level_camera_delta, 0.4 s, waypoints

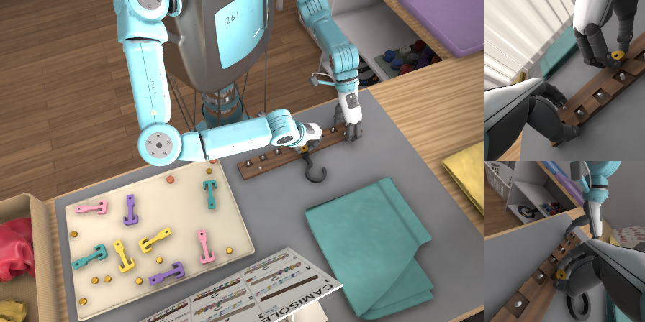R 145 849 520, -1 100 0, 88 1 47, 16, tips 15 31 124, 24 62 125, 6 62 125. L 273 864 591, 0 100 0, -38 0 93, 50, tips 15 -15 124, 21 -79 125, 4 -80 125. Base. Camera 880, -4 87 49, 100 5 0

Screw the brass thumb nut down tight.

R501500500500593499486t503524491i498488496m500488495 L500500500500498500485t502465491i499523496m501512497 B500500500
